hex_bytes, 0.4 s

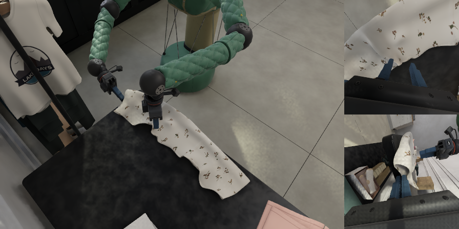R -222 849 647, 65 22 -73, 15 -98 -16, 3. L -55 776 478, 0 100 -9, 15 -9 -98, 44. Camera 1680, 1 84 55, 100 -2 0

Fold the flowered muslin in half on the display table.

8008007FF800800800FFF7EC7757EC7F972147D8EB
